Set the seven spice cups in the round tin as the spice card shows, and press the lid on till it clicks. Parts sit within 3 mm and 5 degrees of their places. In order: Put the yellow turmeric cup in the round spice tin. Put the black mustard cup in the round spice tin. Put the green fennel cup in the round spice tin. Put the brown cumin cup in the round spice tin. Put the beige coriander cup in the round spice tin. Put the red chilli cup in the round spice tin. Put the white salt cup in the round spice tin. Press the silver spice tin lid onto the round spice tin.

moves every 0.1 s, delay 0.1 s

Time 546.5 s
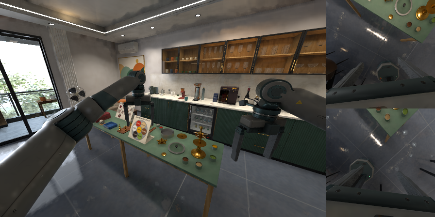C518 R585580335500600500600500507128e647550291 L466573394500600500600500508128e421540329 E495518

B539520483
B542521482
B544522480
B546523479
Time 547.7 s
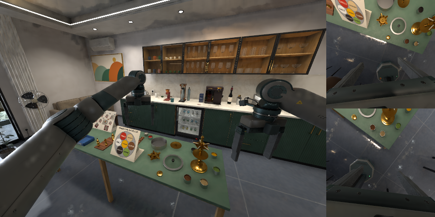C518 R585580335500600500600500507128e647550291 L466573394500600500600500507128e422540329 E495518

B558528474
B559529474
B560529474
B560529473
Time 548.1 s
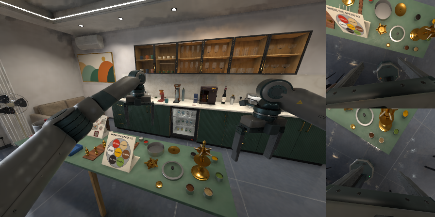C518 R585580335500600500600500507128e648550289 L466573393500600500600500507128e422540325 E495518

B560529473
B560530474
B559530474
B559529474
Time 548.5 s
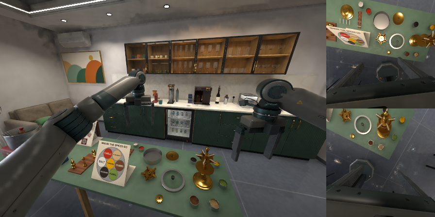C518 R585580335500600500600500507128e648550289 L466573393500600500600500507128e422540325 E495518

B558528474
B558528475
B557528475
B556527475
